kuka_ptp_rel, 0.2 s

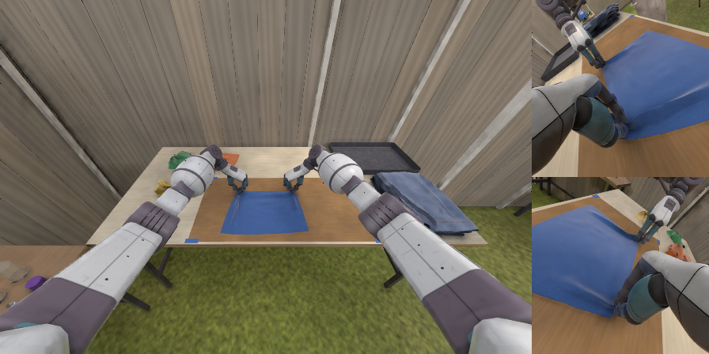R joints 64 19 -49 41 86 -76 -84, 809 -148 832, -1 0 -100, 0 100 0, 0, tips 17 46 153, 26 61 154, 6 61 155. L joints 60 16 -35 43 73 -81 -84, 806 149 834, -1 0 -100, 0 100 0, 0, tips 23 -50 151, 30 -69 154, 7 -60 152. Torso joints 564. Base. Head 0 42. Camera 117 0 1551, 74 0 -67, 0 -100 0

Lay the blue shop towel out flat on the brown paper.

R: PTP_REL {A1 1.89, A2 -2.41, A3 0.25, A4 -6.10, A5 0.02, A6 -0.07, A7 -3.23}
L: PTP_REL {A1 2.30, A2 -1.84, A3 0.00, A4 -5.86, A5 -0.11, A6 0.70, A7 -2.96}
L: GRIP(0.5)
